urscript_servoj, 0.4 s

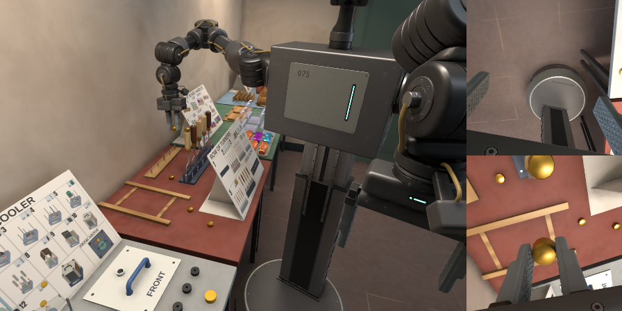R joints 67 123 -80 130 -70 10 -95, 158 -571 299, 8 13 -99, -25 96 11, 24. L joints 129 21 -129 85 -71 38 148, 582 252 465, 0 0 -100, 0 -100 0, 110. Torso joints 839. Camera 917 219 747, -74 -48 -47, -56 83 3
servoj([1.1774, 2.1452, -1.3905, 2.2722, -1.2205, 0.1773, -1.6539]) # right
rq_move(200) # right
servoj([2.2474, 0.3696, -2.2440, 1.4800, -1.2433, 0.6558, 2.5745]) # left
rq_move(0) # left
set_torso([0.839])

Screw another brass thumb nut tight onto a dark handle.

servoj([1.1826, 2.3971, -1.5412, 2.2411, -1.1921, 0.1129, -2.5498]) # right
rq_move(255) # right
servoj([2.2487, 0.3678, -2.2459, 1.4750, -1.2449, 0.6596, 2.5700]) # left
set_torso([0.837])
